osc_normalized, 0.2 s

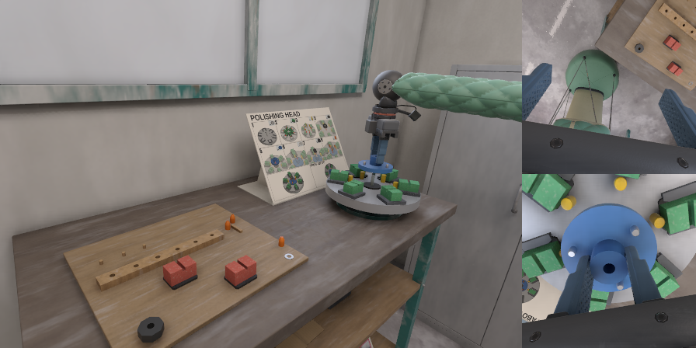R 345 -865 160, 0 0 -100, -51 86 0, 33. L 638 -24 532, 0 0 -100, 0 -100 0, 110. Camera 272 71 401, 42 -84 -33, -89 -46 4

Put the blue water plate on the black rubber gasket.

[0.003, 0.000, -0.038, 0.000, 0.000, 0.000, 0.59, 0.002, -0.001, -0.001, 0.000, 0.000, 0.000, -1.00]
